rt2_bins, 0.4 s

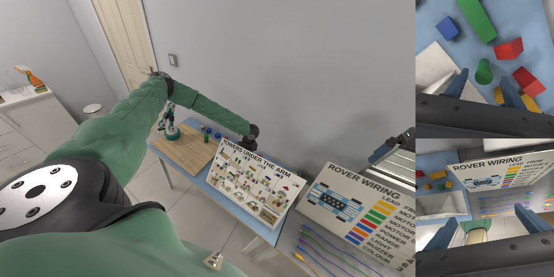R 644 -303 1157, 0 0 -100, 0 -100 0, 110. L 733 160 801, 0 0 -100, 63 -78 0, 61. Base. Head 33 44. Camera 133 43 1515, 60 39 -70, 55 -84 -1

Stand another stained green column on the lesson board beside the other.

0 128 128 128 128 128 128 0 128 128 106 128 128 128 114 128 128 128 128 128
